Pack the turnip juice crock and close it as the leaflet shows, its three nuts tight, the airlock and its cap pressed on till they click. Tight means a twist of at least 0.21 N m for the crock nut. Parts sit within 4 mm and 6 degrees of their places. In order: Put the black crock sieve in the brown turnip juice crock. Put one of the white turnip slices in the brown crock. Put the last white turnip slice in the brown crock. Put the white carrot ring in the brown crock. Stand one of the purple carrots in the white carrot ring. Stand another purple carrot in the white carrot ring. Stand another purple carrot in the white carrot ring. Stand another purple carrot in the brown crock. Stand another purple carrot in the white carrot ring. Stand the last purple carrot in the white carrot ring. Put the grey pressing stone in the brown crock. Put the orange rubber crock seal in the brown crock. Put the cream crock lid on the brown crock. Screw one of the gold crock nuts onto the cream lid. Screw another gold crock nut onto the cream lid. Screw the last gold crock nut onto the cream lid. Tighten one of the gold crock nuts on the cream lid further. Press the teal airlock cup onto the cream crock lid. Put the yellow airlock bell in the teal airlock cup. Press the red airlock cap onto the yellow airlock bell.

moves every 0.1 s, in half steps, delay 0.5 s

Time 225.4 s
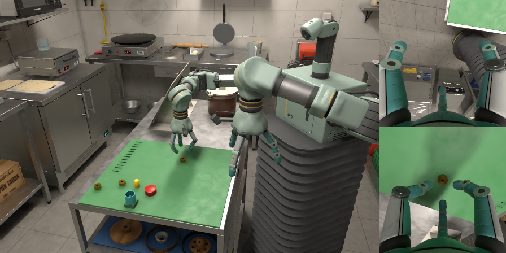C527 R488670536500600500405500530048t500468647i527516647m472516646e509618602 L538615429500600500461500592142t500582647i571459647m429459647e601575404

R503562497
R503554500
R503542500
R503524500
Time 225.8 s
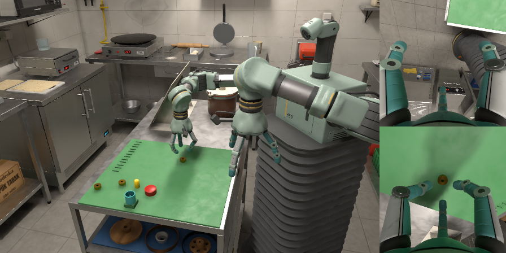C527 R488671535500600500405500530048t500468647i527516647m472516646e509618602 L538615429500600500461500592142t500582647i571459647m429459647e601575404

hold
hold
Rt500504500i496497500m503498500
Rt500512500i489494500m510494500
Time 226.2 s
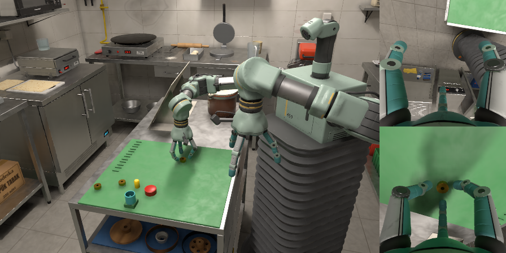C527 R488681535500600500405500530048t500468647i527516647m472516646e510624602 L537615429500600500461500592142t500582647i571459647m429459647e601575404

R501500498t500512500i489494500
Rt500512500i489493499m510494500
Rt500505500i494497499m509495500
R502498501t500502498i497498498m503498498
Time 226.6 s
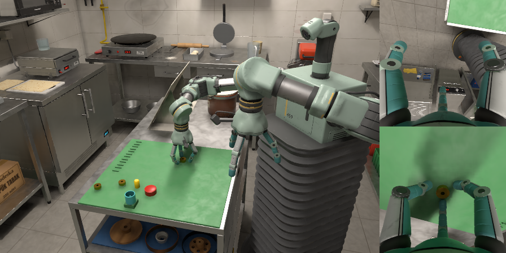C527 R488684535500600500405500530048t500468647i527516647m472516646e510626602 L538615429500600500461500592142t500582647i571459647m429459647e601575404

Rt500507496i491495495m509494495
Rt500512494i484491491m515491491
Rt500514494i483491491m517490491
Rt500513494
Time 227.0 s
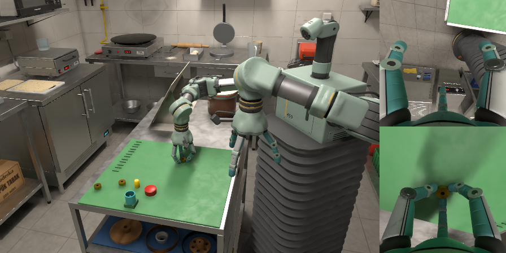C527 R488684534500600500405500530026t500480647i517510647m480511647e510626601 L538615429500600500461500592142t500582647i571459647m429459647e601575404

Ri485492492
Rt500511495i487493493m514492492
Rt500509496i490495495m512493494
hold
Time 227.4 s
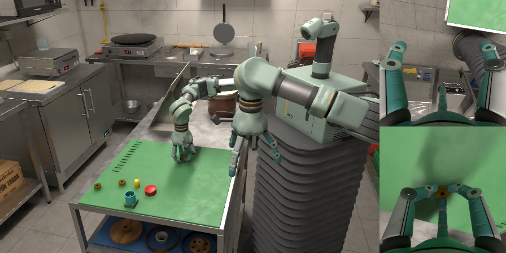C527 R488685534500600500405500530024t500480646i516509646m481511647e510626601 L537615429500600500461500592142t500582647i571459647m429459647e601575404

hold
Ri489495495
hold
hold
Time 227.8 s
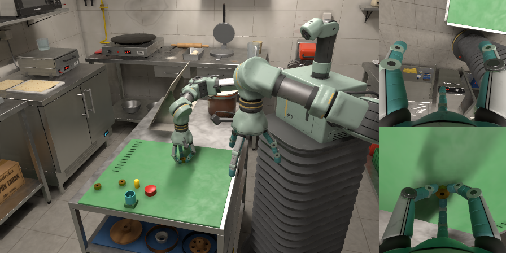C527 R488685534500600500405500530023t500481646i516509646m481511646e510626602 L538615429500600500461500592142t500582647i571459647m429459647e601575404

R503496503
hold
hold
R502498501m511492494
hold
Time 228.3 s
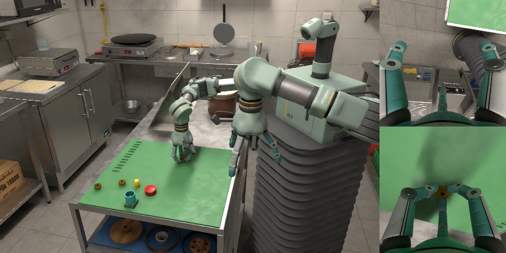C527 R488685534500600500405500530024t500481646i516509646m481511646e510626602 L538615429500600500461500592142t500582647i571459647m429459647e601575404

hold
R502472501
R505444504
R506406515499508502500e498456512
R511384530498516499500
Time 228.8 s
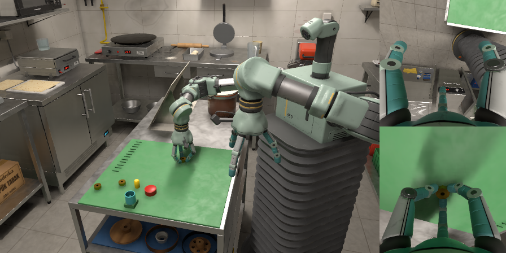C527 R488685535500600500405500530024t500481646i516509646m481511646e510626602 L538615429500600500461500592142t500582647i571459647m429459647e601575404

R517376552498526499500
R524382574500530500500t500510496i488494494m514491493
R532402596500530500500t500511495i486493493m516490491
R538418611500532500500t500512494i485492492m517490490
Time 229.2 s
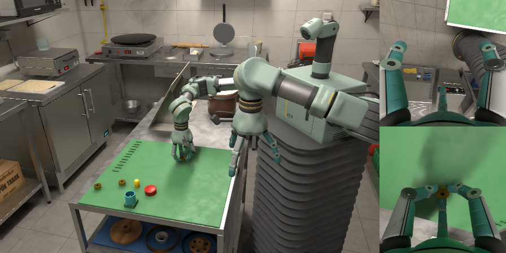C527 R488682535500600500405500530024t500481646i516510646m481511646e510624602 L537615429500600500461500592142t500582647i571459647m429459647e601575404

R540434621501532498500
R544444626501532498500m517490491
R545456631501532498500
R547466632501532498500
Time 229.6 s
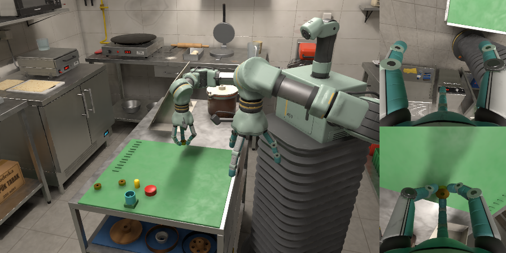C527 R490663542500600499409500541024t500481646i516510646m481511646e511614609 L538615429500600500461500592142t500582647i571459647m429459647e601575403

R546474633500532500500
R543478634500532500500
R544482635500532500500
R544486635501532498500
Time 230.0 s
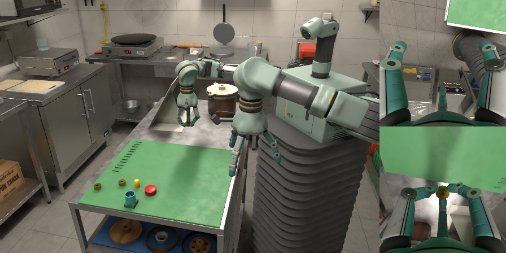C527 R495651561500600499417500556023t500481646i516509646m481511646e519608626 L538615429500600500461500592142t500582647i571459647m429459647e601575403

R546492636501530498500
R548496637501530498500
R546498639501532498500
R546498639502532501500
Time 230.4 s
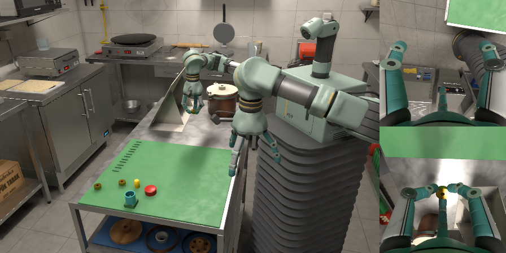C527 R502647583499600499429500570023t500481646i516509646m481511646e534607644 L537615430500600500461500592142t500582647i571459647m429459647e601575403

R546496636502532501500
R547498635500532500500
R546498636501532498500e603488525 Le496500502
R546496636501532498500e598472519
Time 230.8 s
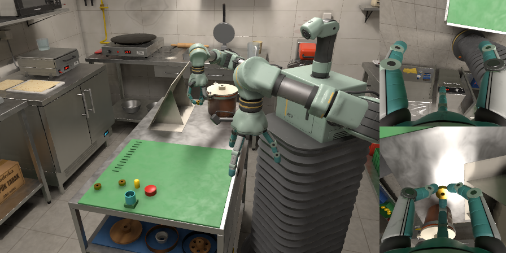C527 R509645606500600499443501582023t500481646i516509646m481511646e552609657 L537615430500600500461500592142t500582647i571459647m429459647e601575403

R548494637503532500500
R547494635503532500500i484494492
R549494636502532501500
R549496636502530501500e563490502
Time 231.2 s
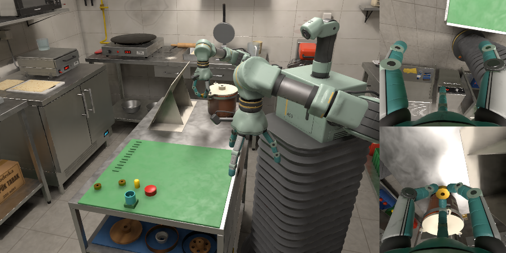C527 R515645629499600499458501591023t500481646i516509646m481511646e571611665 L537615430500600500461500592142t500582647i571459647m429459647e601575404

R549496636502530501500
R547498635503530500500
R547500629501530498500t499512495i486491492
R543498618501528498500
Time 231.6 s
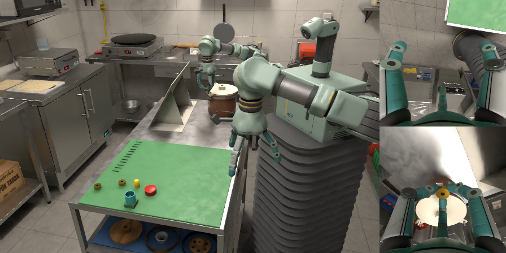C527 R522645651500600499476501597023t500481646i516509646m481511646e588607669 L537615430500600500461500592142t500582647i571459647m429459647e601575403

R536496594502524501500
R527496568502516501500
R518496538502510501500
R510496516t499512495m518492491
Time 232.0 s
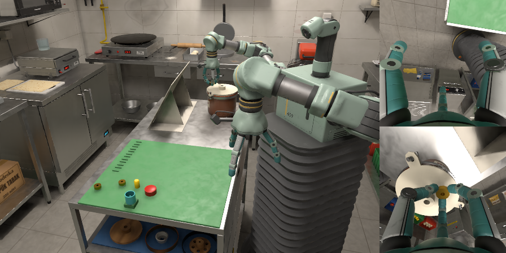C527 R529645674500600499493501600023t500482646i515511646m481510646e597605669 L537615430500600500461500592142t500582647i571459647m429459647e600574403

hold
Rt499512495i487490493
hold
hold
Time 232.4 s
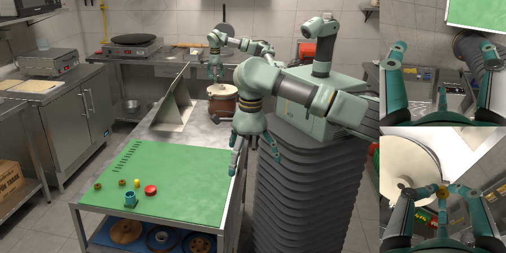C527 R535646691500600499507501600023t500481646i515511646m481510646e600602669 L537615430500600500461500592142t500582647i571459647m429459647e600575403

hold
hold
hold
R503496497
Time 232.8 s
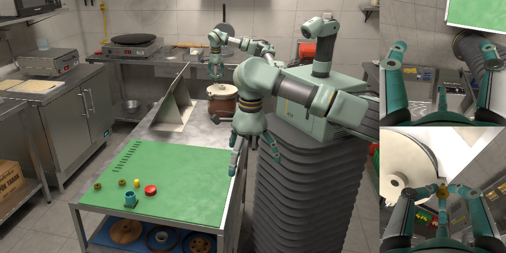C527 R536645694500600499509501600023t500481646i515510646m481510646e600602669 L537615430500600500461500592142t500582647i571459647m429459647e600575403

hold
Rt499512494i485493492m517490491
hold
hold
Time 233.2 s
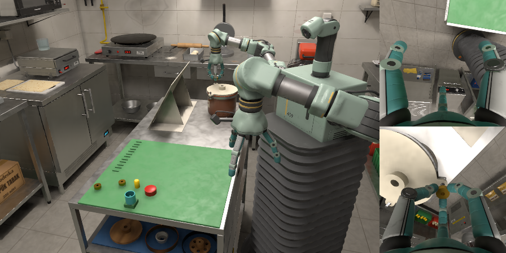C527 R536645694500600500509500600023t500481646i516509646m482511646e600602669 L537615430500600500461500592142t500582647i571459647m429459647e601574403

R503498500
R501504498
R503508497
R503510497
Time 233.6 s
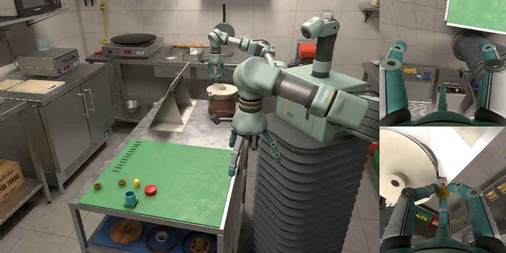C527 R536645693500600500509500600023t500481646i516509646m482511646e600602669 L537615430500600500461500592142t500582647i571459647m429459647e601574403

R503510497
R504512498
R503512500
R503512500502500501500
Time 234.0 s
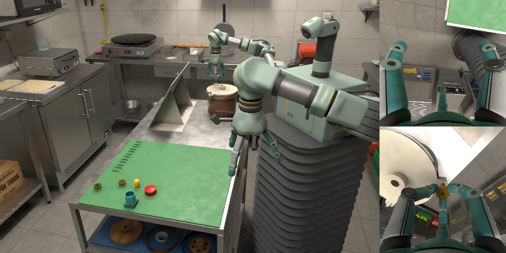C527 R536646693500600500509500600023t500482646i516510646m482511646e600602669 L537615430500600500461500592142t500582647i571459647m429459647e601574403

R503512500
R503510500
hold
R503496500
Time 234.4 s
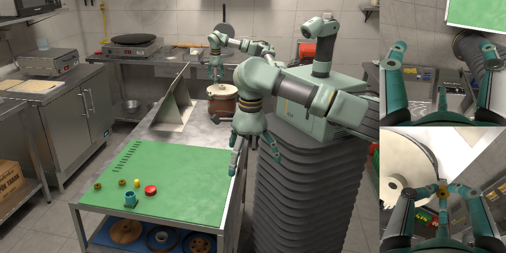C527 R536648693500600499509501600023t500482646i516510646m482511646e600603669 L537615430500600500461500592142t500582647i571459647m429459647e600574403

hold
hold
hold
hold
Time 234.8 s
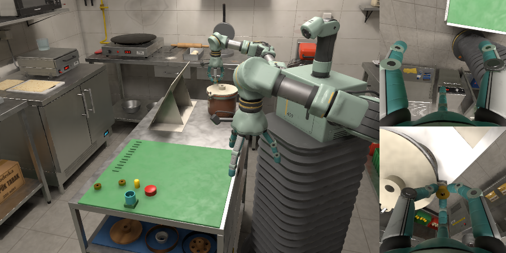C527 R536650693499600500509500600023t500481646i516509646m482511646e601605669 L537615429500600500461500592142t500582647i571459647m429459647e601574403

hold
R503500500500512500500
R503500500500528500500t499512495i485493493m516489491
R504500501500566500500
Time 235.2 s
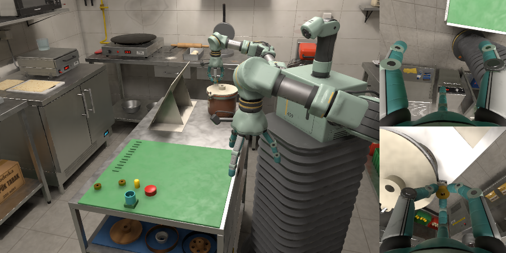C527 R536650693499600500509500600023t500481646i516509646m482511646e601604669 L537615430500600500461500592142t500582647i571459647m429459647e600574403

R503500503500602500500e490524502
R503500503500628500500
R503500503499640502500e490520502
R503500503499644502500e497506500
R506500502498646499500t499512494i485495493
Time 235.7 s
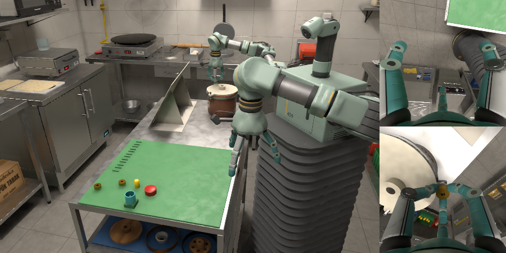C527 R536650693499600500518500598023t500481646i516509646m482511646e601604669 L537615430500600500461500592142t500582647i571459647m429459647e600574403

R506500502498646499500e501494498
R506500502498644499500
R506498502500644500500e500500500
R506498502500644500500e500500500
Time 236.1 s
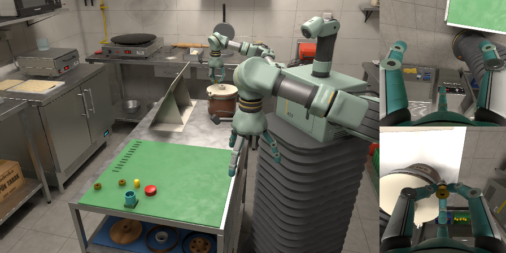C527 R535650694499600500576501565023t500481646i516509646m482511646e600608669 L537615430500600500461500592142t500582647i571459647m429459647e600574403

R507498501500644500500
R507498501500644500500t499512495i487494494e500498500
R506498499500644500500e500498500
R506498499500644500500
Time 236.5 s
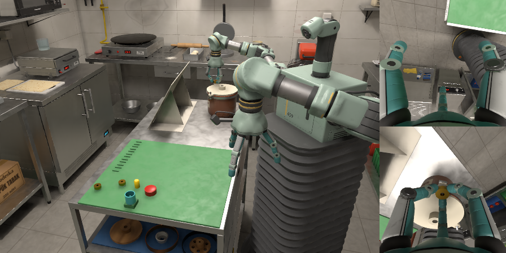C527 R536650694500600500599500489023t500481646i515509646m481510646e600607669 L537615429500600500461500592142t500582647i571459647m429459647e600575403

R507498498500644500500e503502500
R507498498500644500500e500502500
R505498497500644500500e500498500
R505498497500644500500e500498500
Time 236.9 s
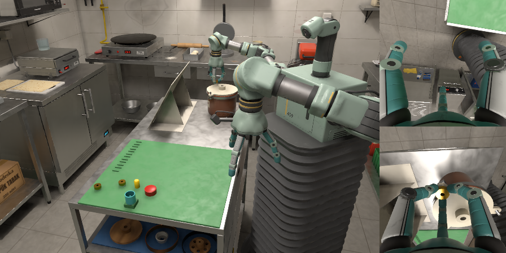C527 R536650694500600500560500420023t500482646i515510646m481511646e600608669 L537615430500600500461500592142t500582647i571459647m429459647e600574403

R505498497499644502500
R504498498499644502500e497504500
R503498497499644502500e497500500
R503498497498644499500t499511495e498494499
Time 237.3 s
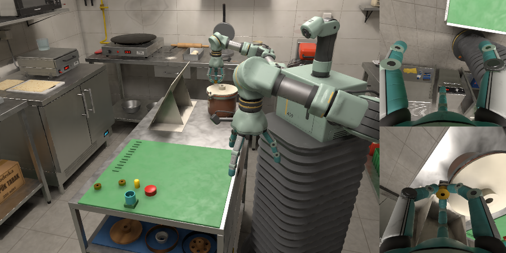C527 R537650694500600500483500401023t500482646i515510646m481511646e601608669 L537615430500600500461500592142t500582647i571459647m429459647e600574403

R501498498498644499500t499511495
R501498498498644499500t499510496e496504499
R501498498500644500500t499510495
R502498501500636500500t499511495m518488490
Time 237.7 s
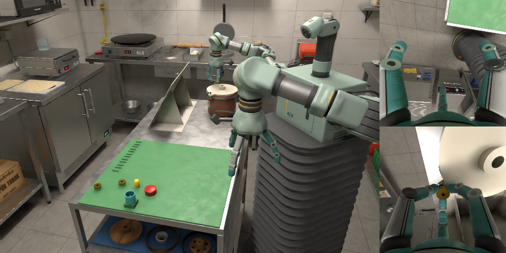C527 R537650693499600500417499444023t500482646i516510646m481511646e601608669 L537615430500600500461500592142t500582647i571459647m429459647e600574403

R502498501500598500500t499511495
R503498500499554502500t499511495
R503498500500520500500
Rt499511495i485495493m516489491
